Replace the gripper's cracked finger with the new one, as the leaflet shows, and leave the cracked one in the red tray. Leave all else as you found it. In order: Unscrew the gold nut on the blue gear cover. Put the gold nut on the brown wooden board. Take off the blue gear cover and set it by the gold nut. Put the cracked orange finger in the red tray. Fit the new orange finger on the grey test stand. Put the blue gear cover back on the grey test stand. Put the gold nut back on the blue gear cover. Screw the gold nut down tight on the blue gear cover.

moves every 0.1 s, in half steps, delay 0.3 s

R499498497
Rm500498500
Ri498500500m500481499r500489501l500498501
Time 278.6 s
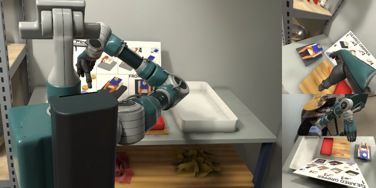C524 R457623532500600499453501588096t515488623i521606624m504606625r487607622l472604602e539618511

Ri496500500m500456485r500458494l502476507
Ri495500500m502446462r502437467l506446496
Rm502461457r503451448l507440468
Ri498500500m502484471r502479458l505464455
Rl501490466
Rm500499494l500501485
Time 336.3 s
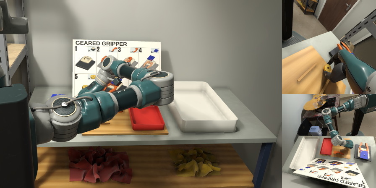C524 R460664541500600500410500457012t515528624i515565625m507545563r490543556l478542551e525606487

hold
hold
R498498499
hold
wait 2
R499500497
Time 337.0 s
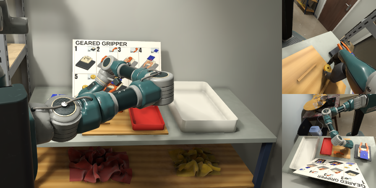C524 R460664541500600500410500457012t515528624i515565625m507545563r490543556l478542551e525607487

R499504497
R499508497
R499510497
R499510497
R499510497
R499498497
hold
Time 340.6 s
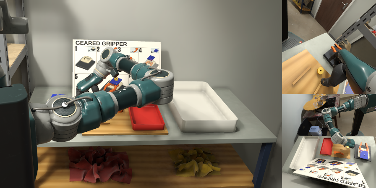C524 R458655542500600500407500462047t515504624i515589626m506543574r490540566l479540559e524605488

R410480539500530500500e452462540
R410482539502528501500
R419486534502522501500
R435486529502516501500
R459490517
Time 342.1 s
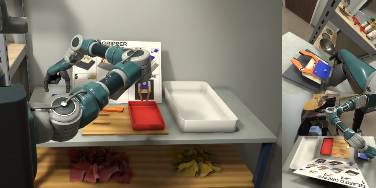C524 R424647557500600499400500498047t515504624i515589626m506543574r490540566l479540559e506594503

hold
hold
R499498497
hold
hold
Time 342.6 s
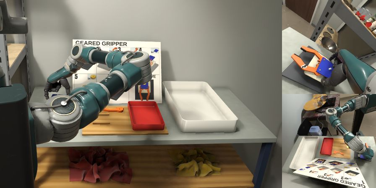C524 R424655557500600499400500498047t515504624i515589626m506543574r490540566l479540559e506596504

Rt500505500i500496500
Rt500511500i500491500
Rt500511500i500490500
Rt500501500i500499500
Rt501506500i501495500m500500499r500500499l500500499
Rt501513499i501488499m500500497r500500497l500500497
Rt501517498i501484498
Rm500500497r500500497l501500497
R499492497t501518497i501482497m500500497r500500497
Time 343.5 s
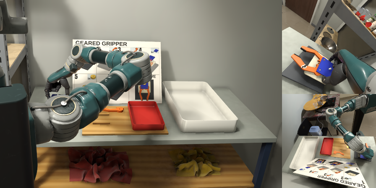C524 R424655557500600499400500498036t515512625i515583626m506543574r490540566l479540559e506597504

R499482497m500500497r500500497l500500498
R500472496m500500497r500500497l500500498
R503466495m500500497r500500497l500500498
R520470488500498500500
R544478476500496500500m500500497r500501498l500501498
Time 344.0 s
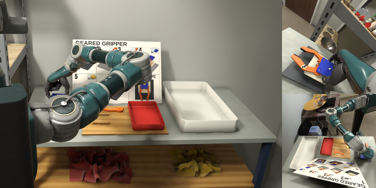C524 R424653557500600499400500498034t515513624i515581625m506543569r490540561l479540555e506596504

R570492464500494500500
R588504456500492500500e563524449
R595514452498490499500m500501498r499501499l500501499
R596518451498490499500
R591528455499490497500
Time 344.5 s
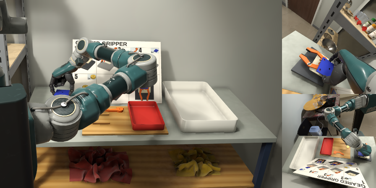C524 R432648553500600500400500496034t515513624i514581625m506544565r491540557l479541552e512597499

R585538458501490498500m500501500r500502499
R564548468498492499500
R535550480498496499500
R511540492
R499520497
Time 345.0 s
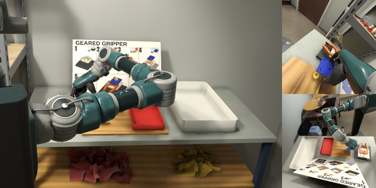C524 R453652544500600500401500489034t515513624i514581625m506545563r490541557l478542551e527607484

hold
R499498497
hold
hold
R499502497
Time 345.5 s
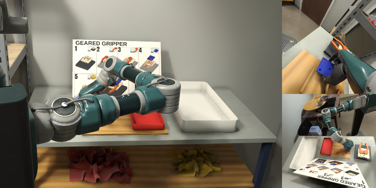C524 R460661541500600499401500486035t515513624i514581625m506545563r490543556l478542551e529610481

R499506497
R499510497
R499510497
R499510497
R499510497t500518498
hold
R499498497
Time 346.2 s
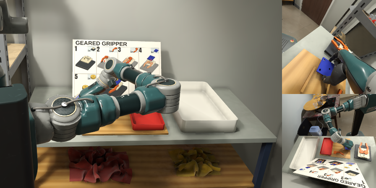C524 R460663541500600499401500486035t515513624i514581625m506545563r490543556l478542551e529610481

hold
hold
hold
hold
hold
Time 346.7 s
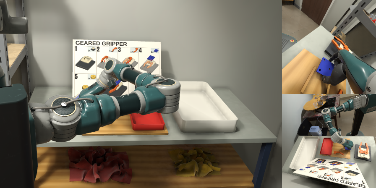C524 R460664541500600499401500486035t514513624i514580625m506545563r490543556l478542551e529610481

Rt500510499i501492499
Rt500501500i500499500
R499498497t500499500i500501500
Rt500498500i500501500
Rt500498500i500502500
Rt500497500i500502500
Rt500493500i500507500m500499504r500499504l500499503
Rt501494500m500498507
Ri501504500m500498508r500497504l501498506
Rt501499500m500500506r500499505
Rm500500504r500499505l500500503
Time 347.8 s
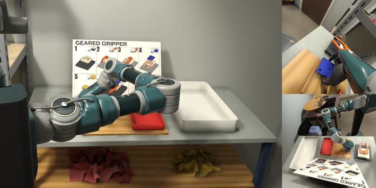C524 R460664540500600499401500486045t514506624i514588625m506544565r490542558l478541552e529610481

Rr500500504l500500502
R498484499500506500500l500500502
R496458500502518501500m500500501
R488440501502542501500r500500501
R476440503502572501500
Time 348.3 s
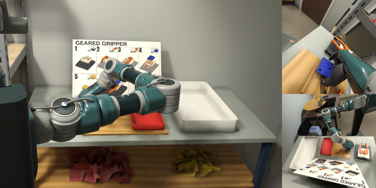C524 R460664540500600499401500486047t515504624i515590625m506543573r490540565l478540558e529610481

R464452508502590501500
R459464510501594503500
R456472511501594503500
R456478511501594503500
R456482511502592501500
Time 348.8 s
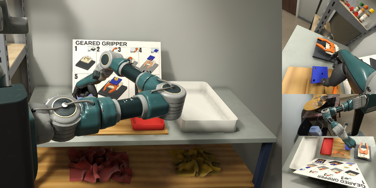C524 R456652542500600500404500529047t515504624i515590625m506543574r490540566l478539559e532612476

R456486511502592501500
R454488510502592501500e453452564
R451486513502596501500
R447484515502598501500
R440486516502594501500
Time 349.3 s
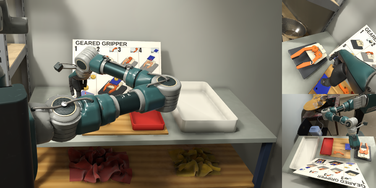C524 R445647545500600500461500592047t515504624i515590625m506543574r490540566l478539559e529609482

R440488516503582499500e383438581
R457490509501554498500
hold
R500498496500506500500
hold
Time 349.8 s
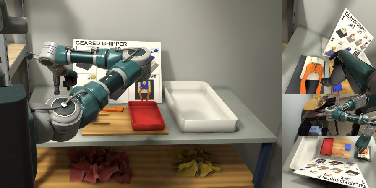C524 R431644550500600502535498594047t515504624i515590625m506543574r490540566l478539559e506593503

hold
R498520499t500504500i500494500
R498538499t500510500i500488500
R500552500t500511500i500487500
R500550500t500510500i500495500
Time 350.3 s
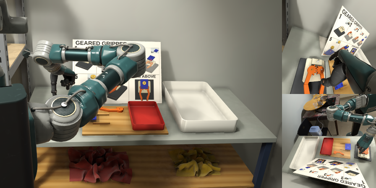C524 R430644550501600502540498592047t515504624i515589625m506543574r490540566l478539559e501590505

R501540498t500502500i500497500
R499526497t500502500
R499512497t500499500i500499500
Rt500505499i500494499m500500499r500500499
Rt501511498i501488498m500500497r500500497l500500497
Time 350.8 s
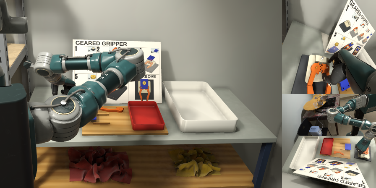C524 R430655550501600502540498592029t515516625i515577625m506543574r490540566l478539559e500594507

R499502497t502518497i502483497m500500497l501500497
Rt500499501i499505501m500500501r500500501l500500501
Rt500493502i499509502l500500502
R499500497500500500500t499491501i499510501
Rt499492501i499503500
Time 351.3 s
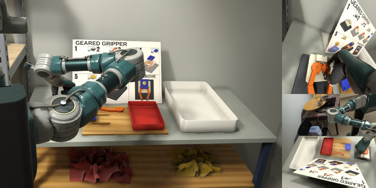C524 R430656550501600502540498592015t516525623i516567624m506543571r490540564l479539557e500595507

Rt499502501i500494500
Rt500505500i500488500
Rt500506500i500492500
Rt500506500i500494500
Rt500505500i500499500
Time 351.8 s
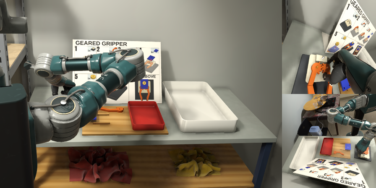C524 R430656550500600502540498592024t515520625i515575626m506543574r490540566l478539559e500595507

Rt500506499
Rt500506498i501492498
Rt501512497i502485496m500500498r500500497l501500498
Rt502518495i503480494m500500497
Rm500500497r500500497l501500497
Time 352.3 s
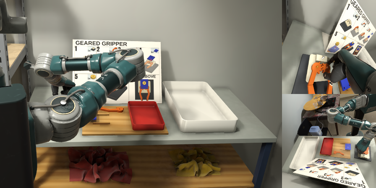C524 R430656550500600502540498592016t515525625i515568626m506543574r490540566l478539559e500595507

R499498497m500500497r500500497
R499488497m500500497r500500497l500500498
R499476497t501516496i502484495m500500497r500500497l500500498
R500464496t501511498i502489497m500500497r500500497l500501498e501482494
R513460498t501508498i501492498m500500497l500501498
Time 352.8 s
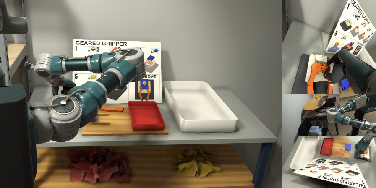C524 R430656550500600502540498592013t515526624i515566625m506543570r490540562l479539556e500595507

R543466500500502500500m500500497r500501498l500501498
R578478502m500501498
R602492503500504500500i501492498r499501499l500501499
R611500504
R613506504501504498500r500502499
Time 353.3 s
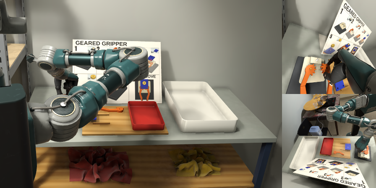C524 R436648551500600502541498591015t515525624i515566625m506543565r490540558l479541552e504593504

R613508504t501511498i502490498m500501499
R613508504498504499500t501512497i502488497
R615508504500506500500t501514497i502486496l500500499
R614506505t501516496i502485495r499501499
R614506503501504498500t501517496i502483495
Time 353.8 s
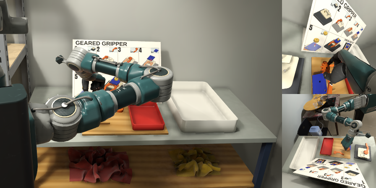C524 R463649553500600502543498590015t515525624i515566626m506545563r490543557l478542552e523604489

R613508504501504498500e530546434
R613508504501506498500t502518495e524546440
R613510504e518546444
R611514504500504500500
R600526502500504500500
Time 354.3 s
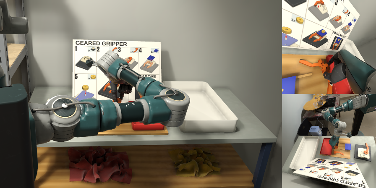C524 R492651555501600502546498589014t515526624i515565625m507545563r490543556l478542551e535615471

R582540502
R546550499
R514548498
R498530499t502516496
Rt501510498i502488497m500500499
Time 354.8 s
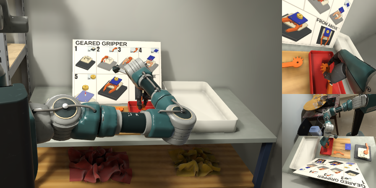C524 R515656556500600501549499587014t515526624i515566626m507545563r490543556l478542551e538624459

Rt501509498i502490497
hold
Rt500509498i501491498
R499502497t500508498i500492498m500500501
R499506497i501492498
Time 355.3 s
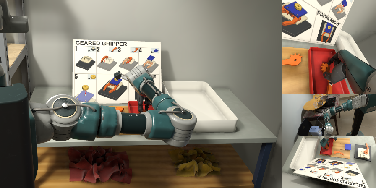C524 R517663557500600502549498587015t515525624i515565625m507545562r490543556l478542551e539624458

R499510497r500500501l501500501
R498508499
R498508499
R498508499
R499498497t502510498i501490497
